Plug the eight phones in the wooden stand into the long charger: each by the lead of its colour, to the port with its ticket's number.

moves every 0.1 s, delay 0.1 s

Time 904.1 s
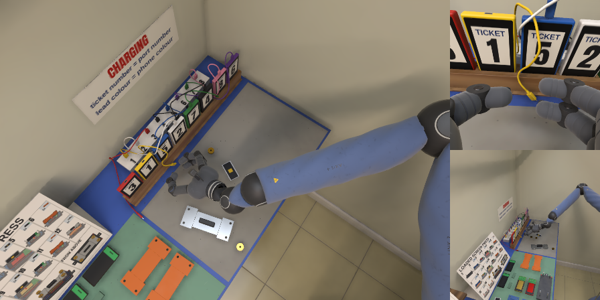C569 R459741326428545553559500581027t500474658i515524660m485524660e609635311

R491507503508500512500t500501500i500499500m500499500
R494505503507500510500t500502500i500498500m500498500
R497502501t500500501i500500501m500500501
R500499500
Rm500501500
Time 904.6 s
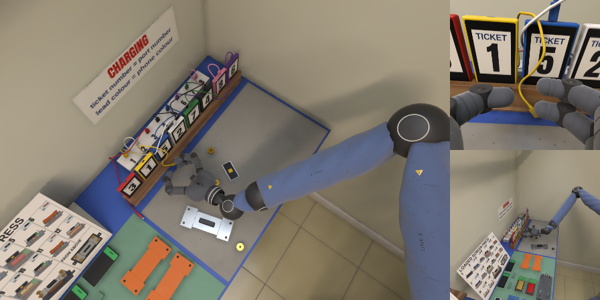C569 R456744328423528557560500580024t500476658i515523660m485522660e602641313

hold
R500498500500500502500i500499500m500499500
R500498501498502504500t500502499i500498499m500498499
R500498502496504508500t500501500i500499500m500500501
R498496504492507516500t500502499i500498499m500499499
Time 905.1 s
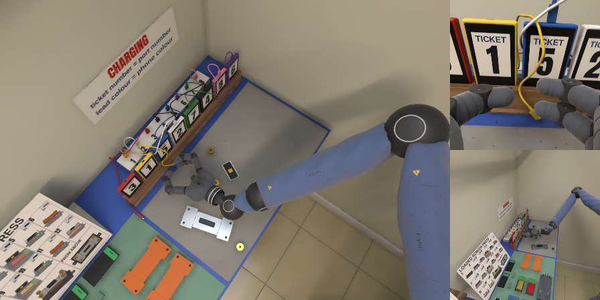C569 R455744328423526558561504579023t500477658i515522660m485522660e601643313

R497495507489509522500t500503499i500497499m500498499
R495496508488509525500t500499500i500500501m500499500
R495496509489508524500t500501500i500499500m500499500
R494497508492506519500t500499501i500501501m500500501
R494497508496504513500
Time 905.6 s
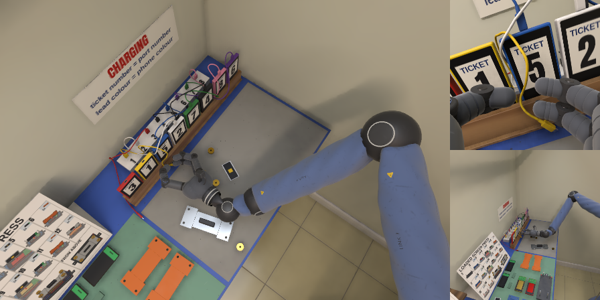C569 R453742332425510565562543565020t500478658i515521660m485521660e591655315

R493498507498502507500
R493498506
R495498503
R498498502
hold
